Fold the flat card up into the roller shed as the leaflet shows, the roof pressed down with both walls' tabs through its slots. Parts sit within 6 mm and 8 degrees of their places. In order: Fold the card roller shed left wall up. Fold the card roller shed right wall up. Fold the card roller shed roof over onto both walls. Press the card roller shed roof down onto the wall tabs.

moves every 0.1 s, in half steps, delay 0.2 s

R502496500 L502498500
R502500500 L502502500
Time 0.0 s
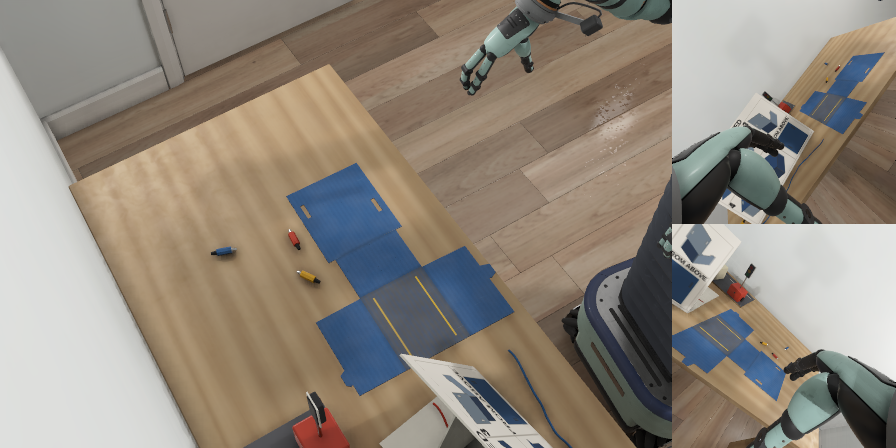C557 R546750478500600500407500464080t513490603i518589604m503589605e617750518 L603746403500600500593500536081t513510603i518411604m503411605e675755414

R502512500e504516488 L502512500e500514472
R502526500e506532480 L502524500e499530456
R502538500e506546478 L502536498e497540458
R502544500e508548480 L502544498e503542456
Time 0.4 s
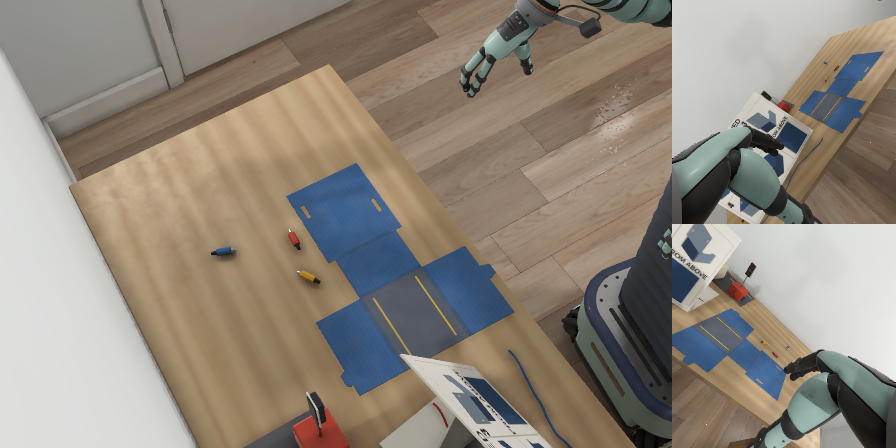C557 R546752478500600500407500464080t513490603i518589604m503589605e618751517 L603749403500600500593500536081t513510603i518411604m503411605e675756411

R502548500e508548484 L502548500e505542456
R502544500e504546486 L502544502e501540464
R502540500e502544484 L502540502e496540474
R502536500e500544482 L502538500e494540478
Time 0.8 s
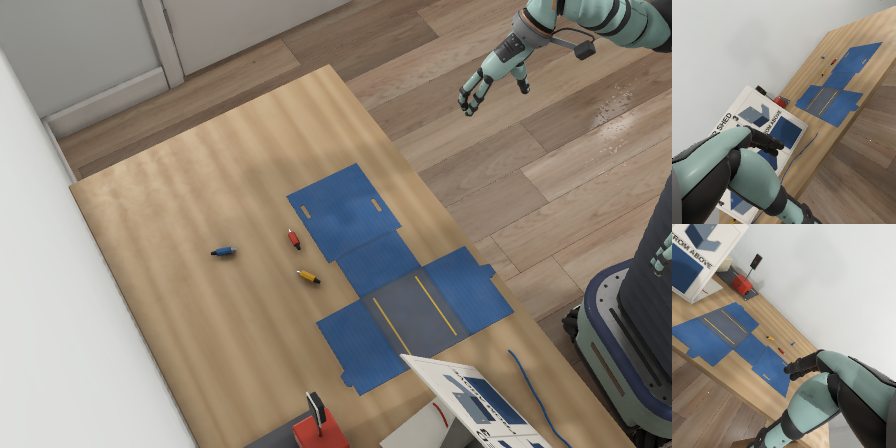C557 R546762478500600500407500464080t513490603i518589604m503589605e620762513 L603758402500600500593500536081t513510603i518411604m503411605e676766401

R502536502e500544482 L502536500e492540478
R502540500e502544482 L502538500e492538476
R502538500e500544482 L502538500e492538476
R502536500e500544480 L502538502e490538476
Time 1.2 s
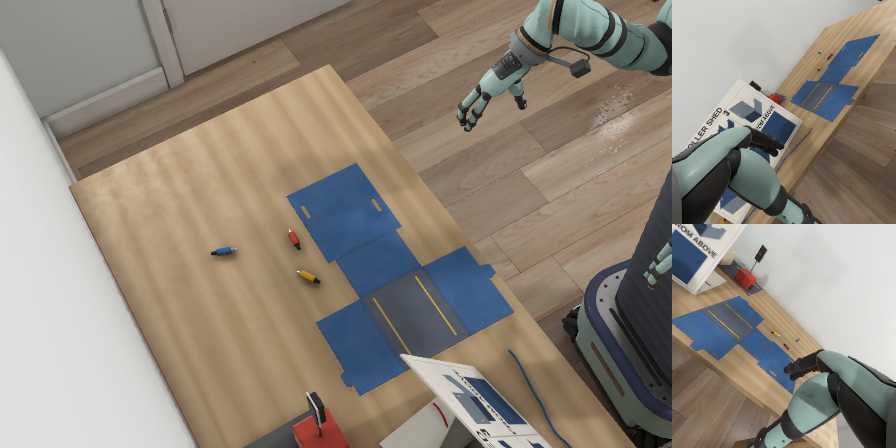C557 R546773478500600500407500464080t513490603i518589604m503589605e621772510 L603769402500600500593500536081t513510603i518411604m503411605e675775395

R502538500500500500500e502544478 L502540500e490538474
R502536502e500542474 L502538500e490540484
R502534502e503542470 L502534500e488544500
R502528500e501540464 L502526502e484550518
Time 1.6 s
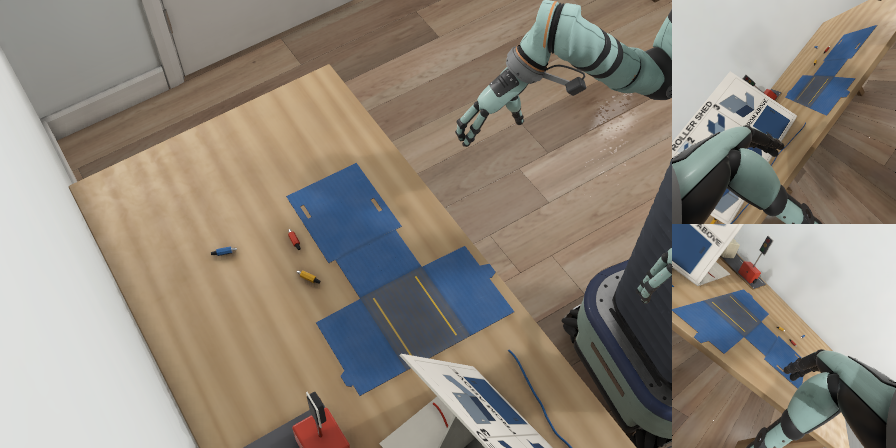C557 R546781478500600500407500464080t513490603i518589604m503589605e621782506 L603777402500600500593500536081t513510603i518411604m503411605e674784389

R502514500e499528462 L502516502e482542524
Re501510470
L502496502
hold
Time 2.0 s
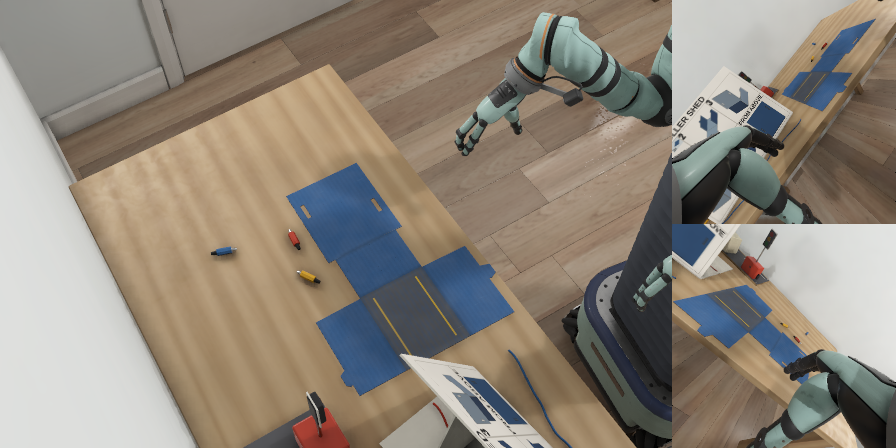C557 R546787478500600500407500464080t513490603i518589604m503589605e622791498 L603784402500600500593500536081t513510603i518411604m503411605e671794392

hold
hold
hold
B505497501
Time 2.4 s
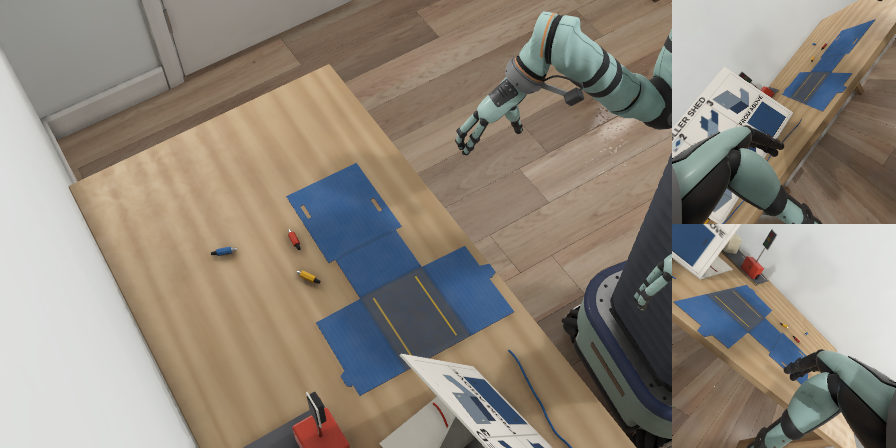C557 R546787478500600500407500464080t513490603i518589604m503589605e622790496 L603783403500600500593500536081t513510603i518411604m503411605e671794393

B513491503
R496502502500500500500 B522485506
R492504506 B531480509
B538475510
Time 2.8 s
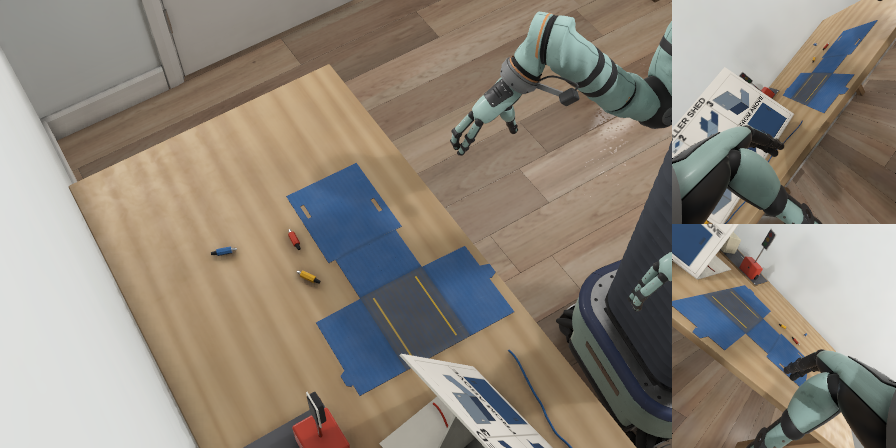C557 R543786478499600500407499463080t513490603i518589604m503589605e619790497 L600783403500600500593500537081t513510603i518411604m503411605e668794393

B544471511
B549467513
R502498500 B553465514
B554465515
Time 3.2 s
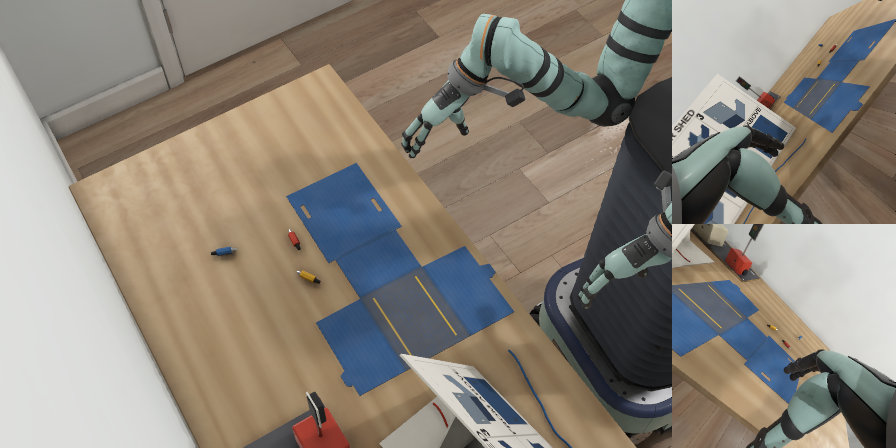C557 R521787478499600500408500460080t513490603i518589604m503589605e599790499 L581784405500600500592500540081t513510603i518411604m503411605e651794397

B554465515
B553466514
B550467513
B544470511
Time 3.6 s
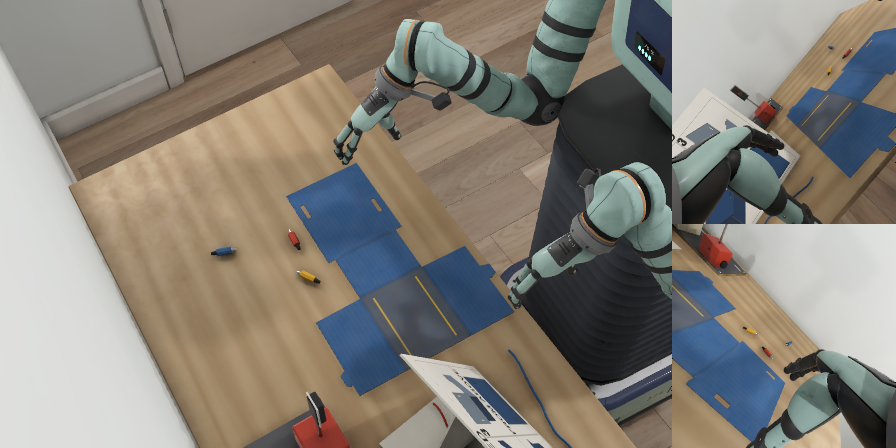C557 R496787477500600500410500457080t513490603i518589604m503589605e570790501 L558784406500600500590500544081t513510603i518411604m503411605e627794402

B538475510
B530480508
B522485506
B513491503
